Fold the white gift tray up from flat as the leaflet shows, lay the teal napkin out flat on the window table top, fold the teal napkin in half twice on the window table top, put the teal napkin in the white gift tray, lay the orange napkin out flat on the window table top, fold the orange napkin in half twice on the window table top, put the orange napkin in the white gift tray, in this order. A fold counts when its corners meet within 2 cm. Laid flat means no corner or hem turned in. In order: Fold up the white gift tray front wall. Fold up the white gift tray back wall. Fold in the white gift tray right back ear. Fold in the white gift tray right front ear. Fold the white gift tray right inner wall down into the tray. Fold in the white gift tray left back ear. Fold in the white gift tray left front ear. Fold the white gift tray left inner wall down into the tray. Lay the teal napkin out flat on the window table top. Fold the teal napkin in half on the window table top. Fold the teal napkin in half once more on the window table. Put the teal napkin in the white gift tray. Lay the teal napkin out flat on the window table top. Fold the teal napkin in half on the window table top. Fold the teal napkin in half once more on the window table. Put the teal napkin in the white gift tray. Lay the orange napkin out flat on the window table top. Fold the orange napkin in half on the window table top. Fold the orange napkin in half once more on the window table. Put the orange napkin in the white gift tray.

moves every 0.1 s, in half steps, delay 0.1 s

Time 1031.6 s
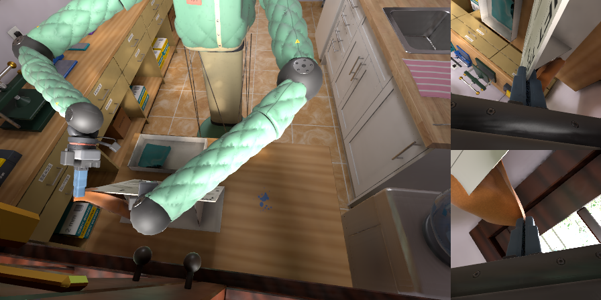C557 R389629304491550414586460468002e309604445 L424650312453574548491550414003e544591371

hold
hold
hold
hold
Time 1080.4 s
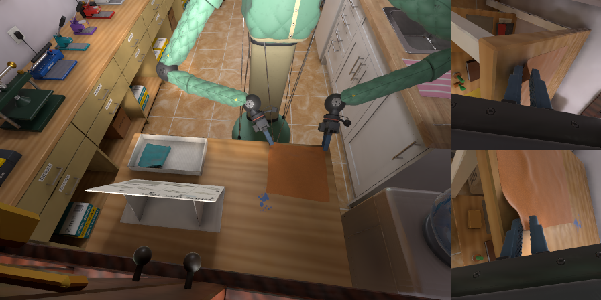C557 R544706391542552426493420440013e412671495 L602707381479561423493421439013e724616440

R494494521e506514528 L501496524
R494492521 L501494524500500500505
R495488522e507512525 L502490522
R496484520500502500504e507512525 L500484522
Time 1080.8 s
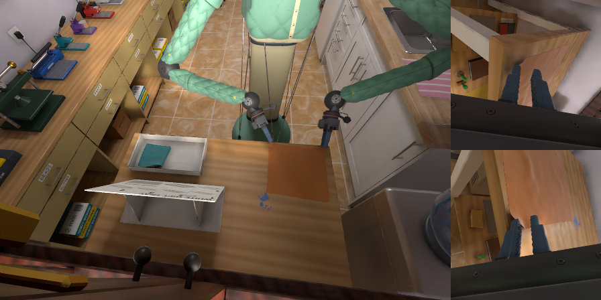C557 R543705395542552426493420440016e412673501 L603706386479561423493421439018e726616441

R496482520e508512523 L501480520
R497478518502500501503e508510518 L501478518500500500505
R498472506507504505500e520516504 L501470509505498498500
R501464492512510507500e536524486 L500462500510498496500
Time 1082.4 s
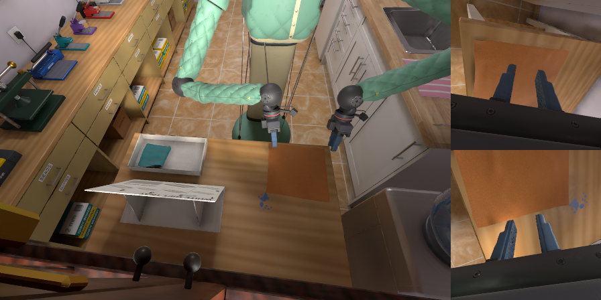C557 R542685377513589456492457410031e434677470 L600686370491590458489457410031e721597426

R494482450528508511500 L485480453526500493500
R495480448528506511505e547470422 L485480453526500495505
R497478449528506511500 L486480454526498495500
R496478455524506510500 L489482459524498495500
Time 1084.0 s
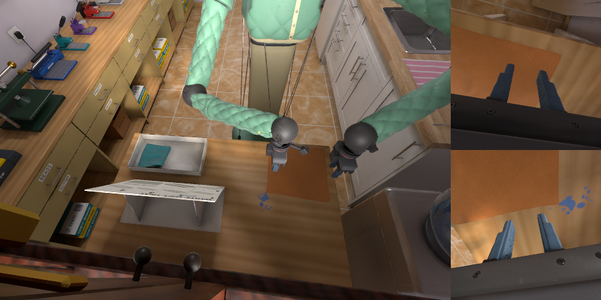C557 R539688351500600493489493401036e453667443 L594688343499600494488494401036e701593406

R492530462509500499500 L496526457507500499500
R490534470504500500500 L495532464505500498500
R492538477 L494540472503500499500
R493542480 L494542478e460526482
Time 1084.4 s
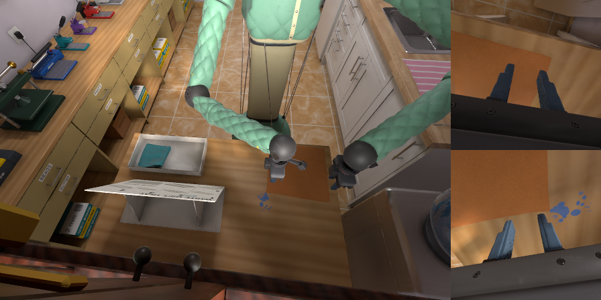C557 R537696343500600499489499401036e456665439 L593695334500600499488499401036e693596402

R494538483 L492538482
R494532487 L493534484
R496524494 L497526490500500500500
R497510497 L498510495
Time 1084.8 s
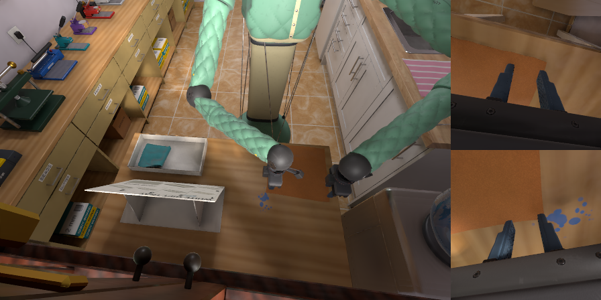C557 R536704339500600499489499401036e458666440 L592704329500600500488500401036e688601400

hold
hold
hold
hold
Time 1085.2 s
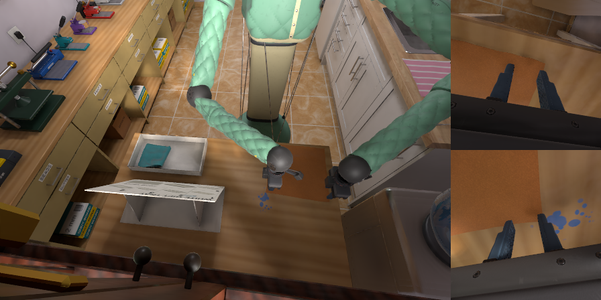C557 R536705338500600498489498401036e459666440 L592705329499600500488500401036e687602399

hold
L497496501
hold
L497496501
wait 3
R499512502 L499510502
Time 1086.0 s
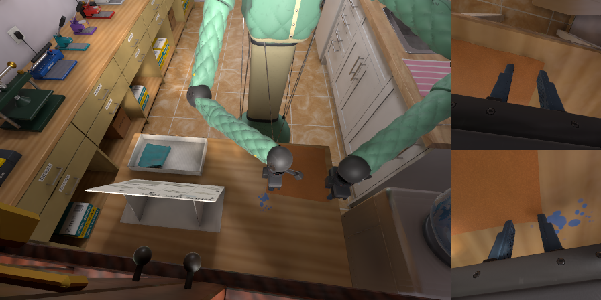C557 R536705338500600498489498401036e459666440 L592705328499600500488499401036e687602399

R502526501e512502492 L498524499
R502528501 L498528499
R500522500 L500522500
R498514504 L499514502e480512492
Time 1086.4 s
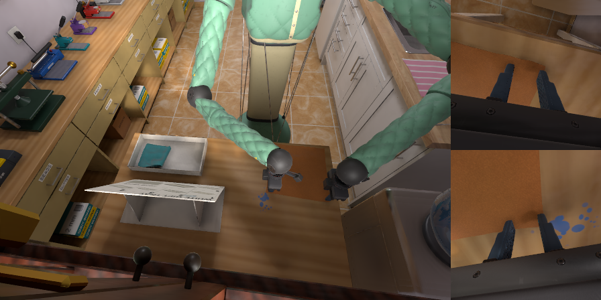C557 R536710338500600498489498401036e459667440 L592709328499600500488500401036e686604399

R498508504 L497508503
R498502504 L497502503
R498502504
hold
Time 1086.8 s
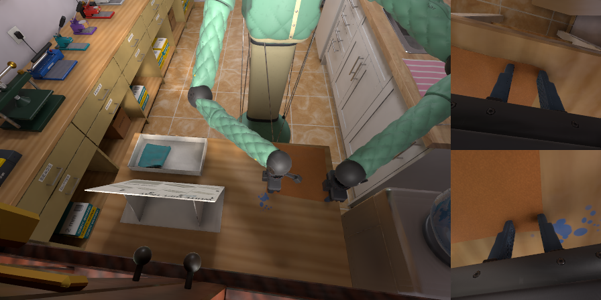C557 R536712338500600498489498401036e459668440 L592711328499600499488499401036e685605399

R499502502501500498494 L497502503500500500494
hold
hold
hold
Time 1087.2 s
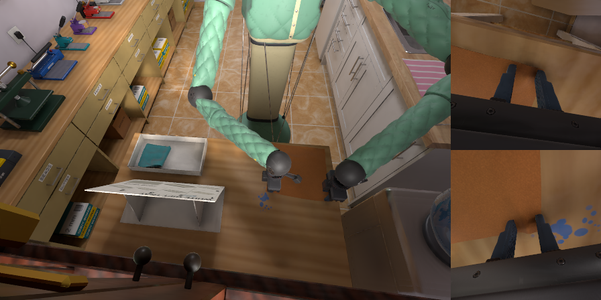C557 R536712338501600499488499401030e460668440 L592711328499600499488499401030e685605399

R498502504500500500494 L498502504500500500494
hold
L497502503
hold
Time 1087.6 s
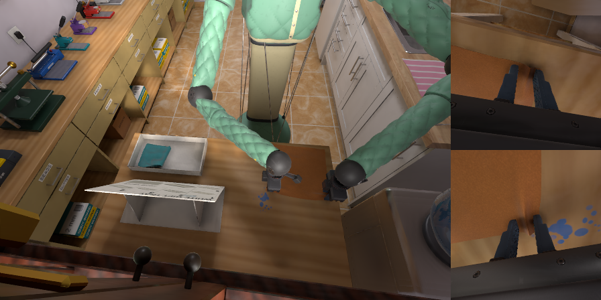C557 R536712338501600499488499401024e460668440 L592711328499600499488499401024e685605399

R498502504500500500494 L497502503500500500494
hold
hold
hold
R499502502500500500494 L498502504500500500494
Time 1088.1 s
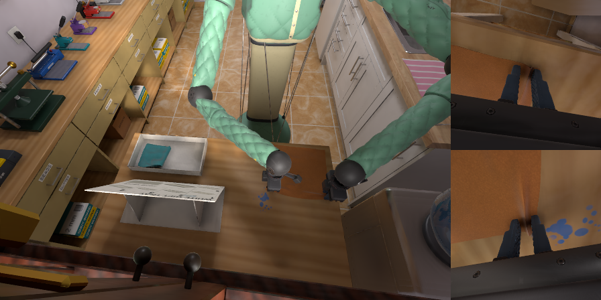C557 R536712338501600499488499401018e460668440 L592711328499600499488499401018e685605399

hold
hold
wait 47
R498502504498500499496 L498502504500500500496
R499502502
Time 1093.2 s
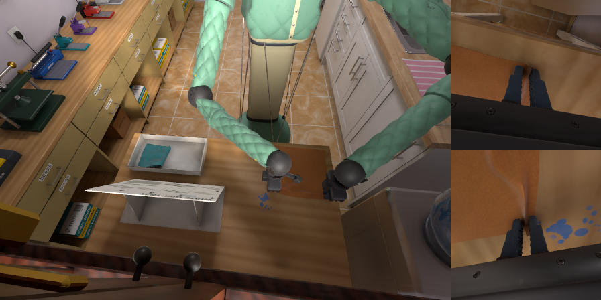C557 R536712338501600499488499401012e460668440 L592711328499600499488499401012e685605399

L498502504500500500496
hold
L499502502500500500497
hold
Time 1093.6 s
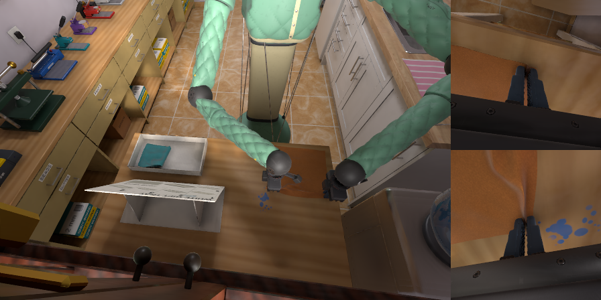C557 R536712338501600498488499401006e460668440 L592711328499600499488499401007e685605399

hold
L498502504500500500506
R499502502500498500495 L498502504500500500495
hold
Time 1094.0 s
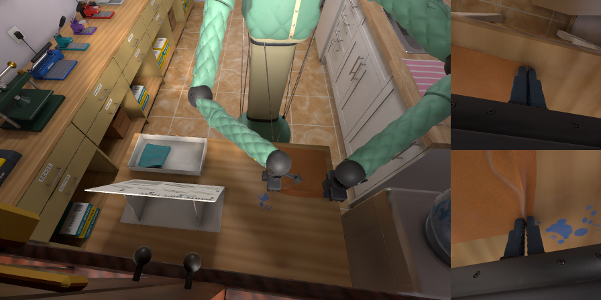C557 R536712338501600499488499401006e460668440 L592711328499600499488499401002e685605399

R497502501500500500500
hold
R498502504
hold
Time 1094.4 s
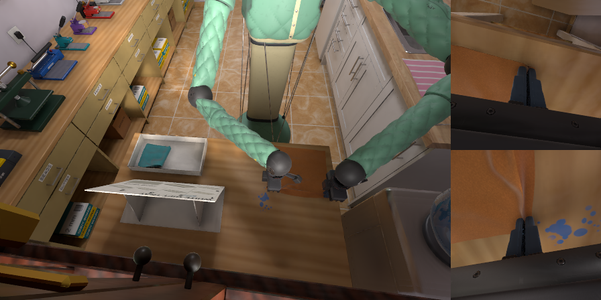C557 R536712338501600499489499401002e460668440 L592711328499600499488499401002e685605399

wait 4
R498494510 L499494508
R500484517 L500484515
R501470524 L502470522
R501462529 L504460527
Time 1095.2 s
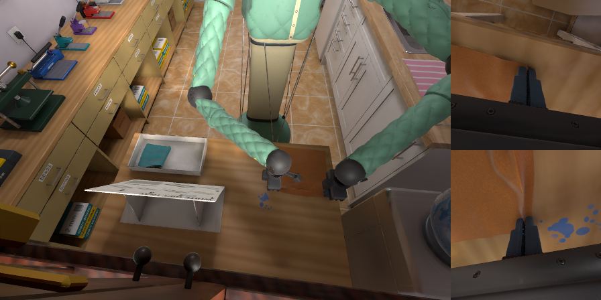C557 R536711340501600499489499401002e459668441 L592711329499600499488499401002e686605399

R502462531497500501500 L504460534498500499500
R505464530496500500500 L501464535496500500500
R505466530494500500500e490498503 L504468534493500501500e517486507
R504468532491500501500 L502468531491500501500
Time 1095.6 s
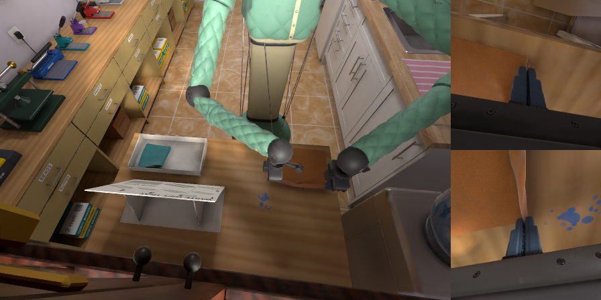C557 R537703346500600497489497401002e456669443 L593703336499600497488497401002e692601402

R502468533488500502500 L505468530489500500500
R504470534488500502500 L505470535488500502500
R504476532487500501500 L505476535488500502500
R504484534485500500500 L504482534486500503500
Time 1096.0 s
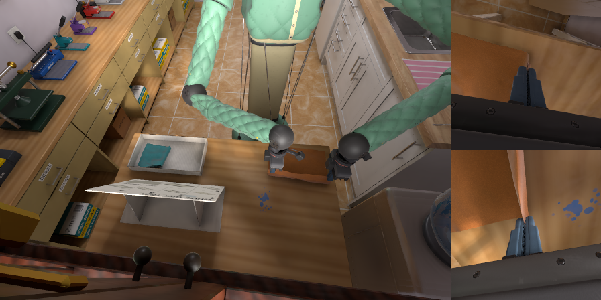C557 R538697352500599489489489401002e452670447 L594697342498599490488489401002e699597406

R502488533484500502500 L504486534484500502500
R502488533484500502500 L504488534484500502500
R504488534484500502500e483504515 L504488534484500502500
R504492534484500502500 L505490535484500502500
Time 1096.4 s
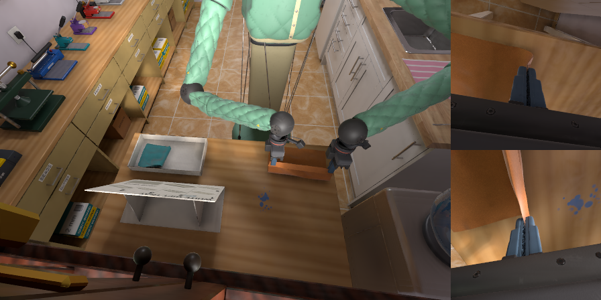C557 R539694359498597477489477403002e448672452 L596694349496598479489478403002e705596411

R504500532484500502500 L506498533482500501500
R503508529484500502500 L505506530482500501500
R504510527484500502500 L503510529484502502500
R504510527484500502500 L503512529484500502500e510512513
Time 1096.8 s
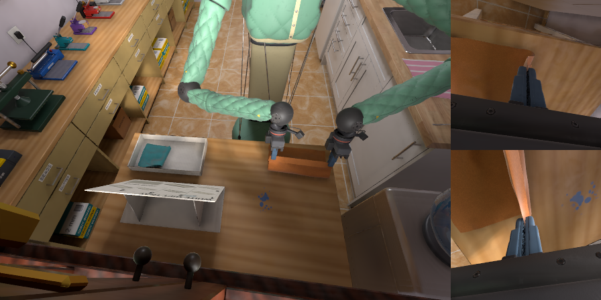C557 R540694365497594466489466407002e444674457 L597694355495594467489466407002e710598416

R502508527485500500500 L503510529484500502500
R501506524485500500500 L502506527485500500500
R501506520488500502500 L503504520489500500500
R502504516491500501500 L500502515491500501500
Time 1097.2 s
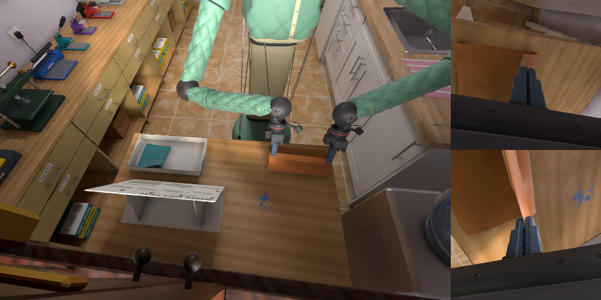C557 R541696371496590456490455411002e441676463 L598696361494590456489456411002e714601420

R501500509e498498499
hold
L499498502
hold
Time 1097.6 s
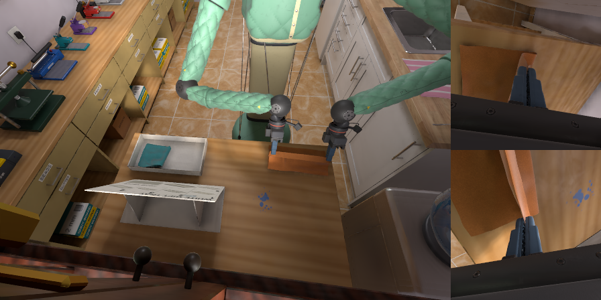C557 R542697373495588452490452413002e440677465 L598697363493588453490452413002e714602421

hold
hold
R499504508496500500500 L499502508496500500500
R501510513491500501500 L500508515493500501500
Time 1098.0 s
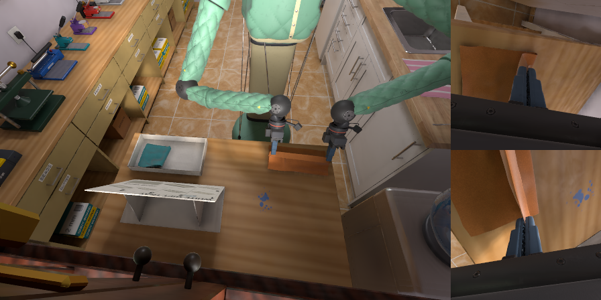C557 R542697372495588452490452413002e440677465 L598697363493588453489452413002e715602421

R503516520488500502500 L502514522488500502500
R505518526486500503500e509524536 L500516526484500502500
R506522528484500502500e521540556 L501522529482500501500
R506522528482500501500e527546567 L504522527484500502500
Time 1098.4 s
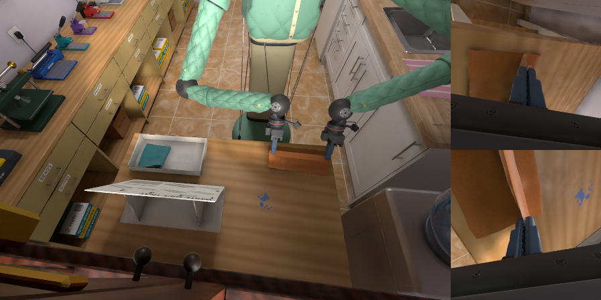C557 R542700376494584446491446417002e440679470 L599700367492584446490446417002e716606424

R504522527484500502500e526542564 L504524527487500501500
R504524527487500501500 L502524527487500501500
R501524524491502501500e512522539 L502522522
R500516517494502500515e515518532 L502516516496500500514
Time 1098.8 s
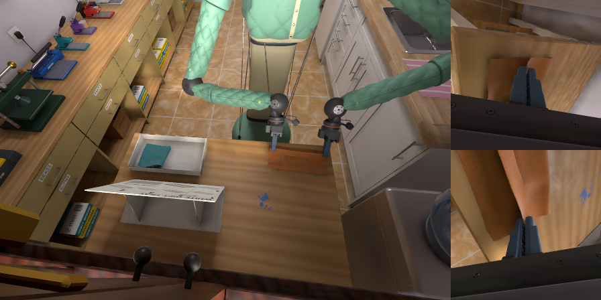C557 R544706382494578437491437423002e444688484 L600706372491578438491437423002e717611428

R501506509497500501509 L499506508496500500509
R498500504
L499498502500500500500
R497498501
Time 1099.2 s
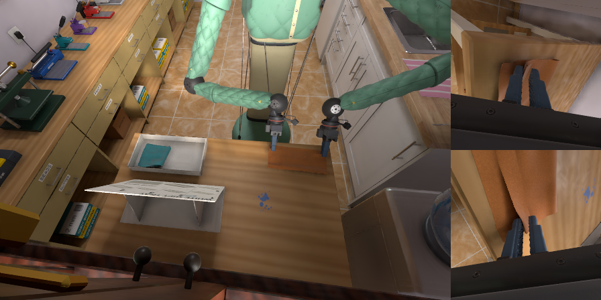C557 R544708384493576435491435425011e445690488 L600708374491576436491435425011e717614429

hold
hold
R499480513 L499480513
R501466520501500498508 L500466522503500499509
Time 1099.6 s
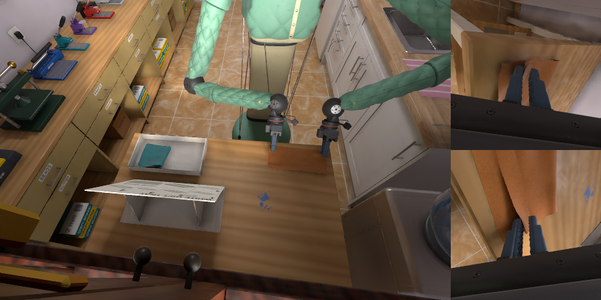C557 R544708384493576435492435424011e445690488 L600708374491576436491435424011e717613429

R503472514512500498500 L498472516512500498500
R503488503523500496515 L494486504523500496515
R503496497529500497500e526498463 L493494497529500497500e483472467
R503498497532500496506 L492496499532500496506
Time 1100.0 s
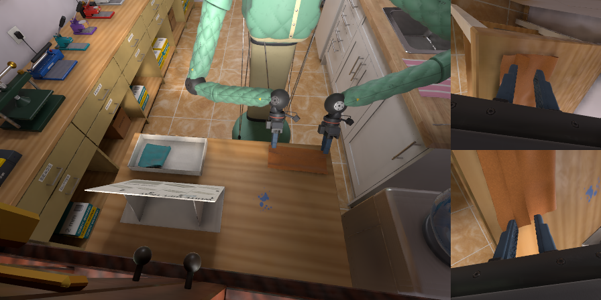C557 R545704386494583444490444418026e447690487 L600704377492583445490444417026e718610428

R504496500532500496500 L491494501532500496500
R504494502529500497507 L492492503530500495507
R504492502529500497500e528496462 L495492502530500495500
R504494502530500495506 L495492502529500497506
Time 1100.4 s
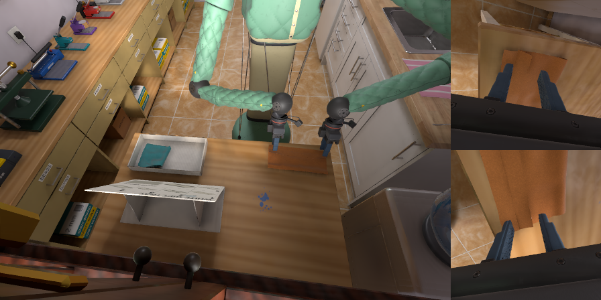C557 R546703385497593464489464407039e453691481 L599703376495594465489465407039e715604422

R503494499532500496500 L494492500531500498500
R502492501531500498507 L496494500532500496507
R502492501529500497500 L494492500530500495500
R504492502529500497505 L492492503530500495505e470490468
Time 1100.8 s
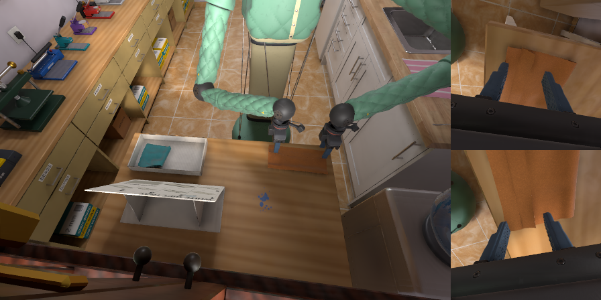C557 R547703385499599487489487402052e459690474 L598702376498599488488487402052e711601418

R504492500529500497500e530490463 L492492503529500497500
R504492502527500496503e510480454 L493490501527500498503
R502492501520500497500e489472452 L495492502520500497500
R499494502513500499500e483472456 L497494503514500497500
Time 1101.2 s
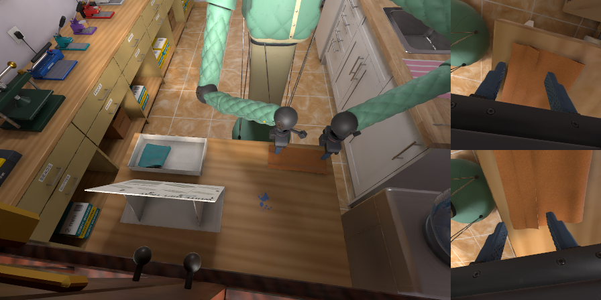C557 R548702384502600507489508401060e464688468 L597701375500600508488508401060e706599413

R497494501507500499500 L497494501508500497500
R497496501503500499500 L497496503503500499500
L498496504
hold
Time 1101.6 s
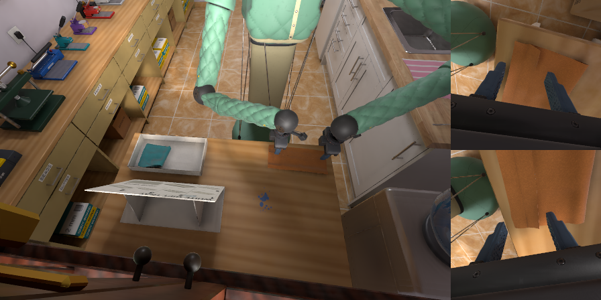C557 R548701384502599512489513401060e461685463 L596701376501599513488513402060e705599411

R499500502 L499498502
R498510504493500501500 L500510506
R500520504487500501500 L498520510
R501526509489500500500 L499526513
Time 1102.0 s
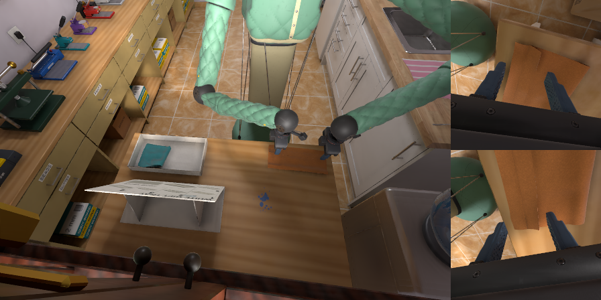C557 R548703384502600509489509401060e461685463 L597702376501599513488513402060e705599411

R501524509e495500507 L499524513
R501524507 L500522511
R500520504 L500518506
R501512509 L501510509
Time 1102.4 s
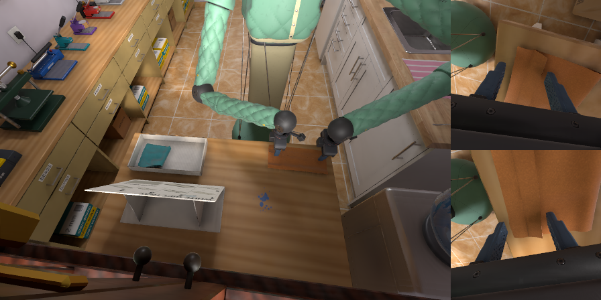C557 R549709385502600506489506401060e459686467 L597708378501599513488513402060e704602411

R499502513 L500502511
R498498514 L499496513
R499496513 L501496513
R500492511 L502492512
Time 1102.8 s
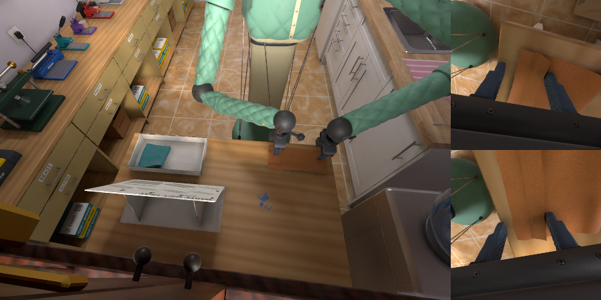C557 R549710387502600506489506401060e459687468 L597709380501599513488513402060e704603412

R500488511 L500488511
R499486513 L499486513
R500486517 L500488517
R501490520 L501490520
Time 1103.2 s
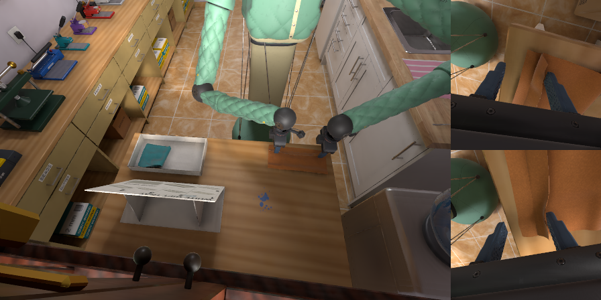C557 R549708390502600506489506401060e458687469 L597707382501599513488513402060e706603413

R502494522 L501492524
R501500529 L501496529
R504502534e496504509 L502502531e500500500
R504502534 L501502530
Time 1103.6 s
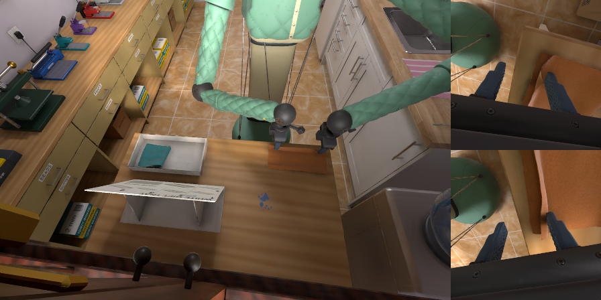C557 R550708395502600506489506401060e458688472 L598707387501599513488513402060e708603415

R501498529 L500498528
R500488517 L501490520
R498476506 L501478509
R499462491 L498464495
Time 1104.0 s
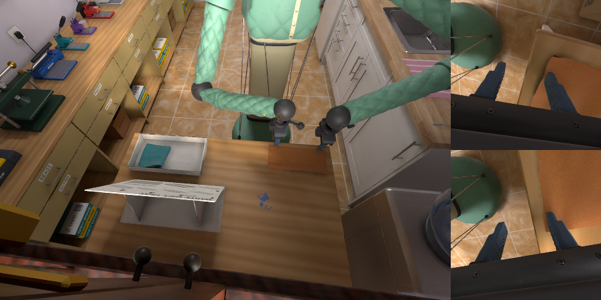C557 R550707399502600506489506401060e457689475 L598706392501599513488513402060e709602416

R497452481e509486463 L496454483
R495446476e496472447 L495448476
R493444475e482458437 L495444476
R496450479e481458440 L496448479
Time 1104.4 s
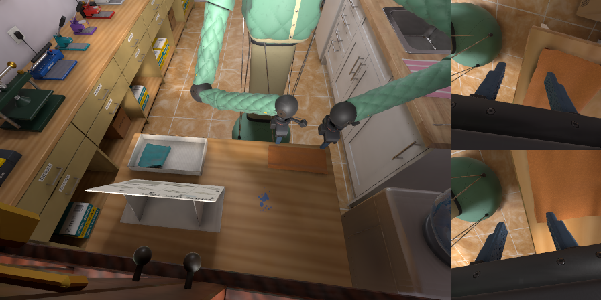C557 R550697395502600506489506401060e457687468 L598697388501599513488513402060e710598415

R498460484e486466454 L498456484
R498478495 L499476493
hold
hold
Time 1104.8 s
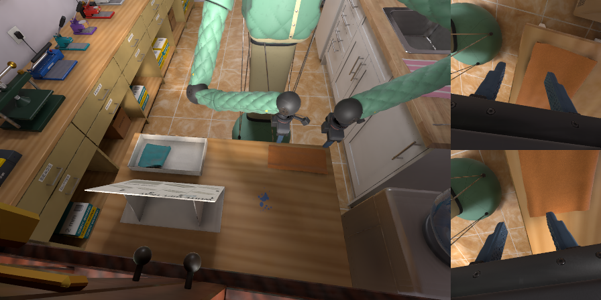C557 R549691392502600506489506401060e453680460 L597690385501599513488513402060e710594415

hold
R500498504495492502500 L498500499
R501498509490486504503 L497502497498500499505
R501498513486478507500 L496504494
R503500519483472510497 L496506494496500500500
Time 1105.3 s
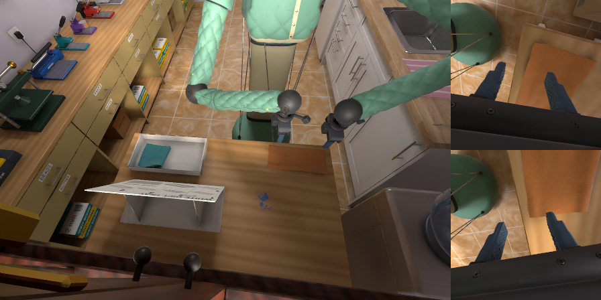C557 R550690393500600502494502400060e452679459 L597690384501599513488513402060e710594414

R505500519480470511500e476476479 L497506492
R503498519480470511493 L497506492496500500500
R504498517480470511500 L497508492496500500500
R506498517481470510500 L496508494496500500500
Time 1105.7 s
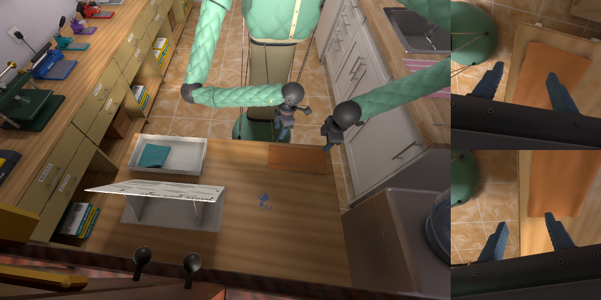C557 R551691396493599488516489402056e447675456 L597692382501599510488510401065e709595414

R507498516481470510500 L496508494496500500500
R506498517480470511497 L497506492
R505496515481470510507e480474481 L497506492496500500500
R505496515481470510500 L497506492496500500505
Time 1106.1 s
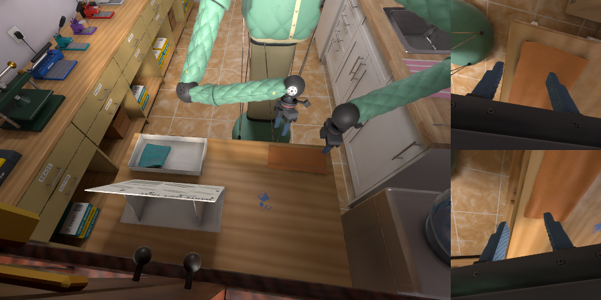C557 R552691400489595471538478410053e443671454 L597694380500600508488508401065e708596414

R504498517480470511500 L497506492496500500500
R506498517482470512500 L497506490
R508496518483470510500 L497506490496500500500
R508496518481470510496e483474484 L497506492496500500500
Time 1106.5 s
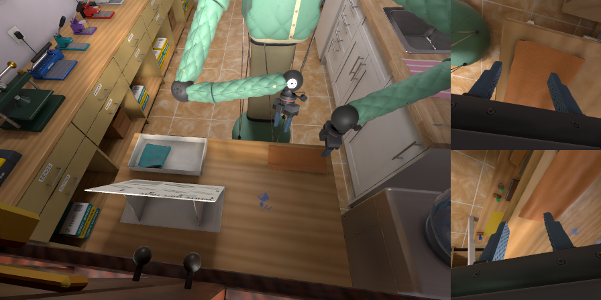C557 R554691403489589456559470425053e438666451 L596696378500600505488505401070e708597413

R508498518480470511500 L497506492496500500500
R509498515481472514500 L497506490496500500500
R513500512484474519500 L497506490496500500500
R513500510484476524500 L497506492
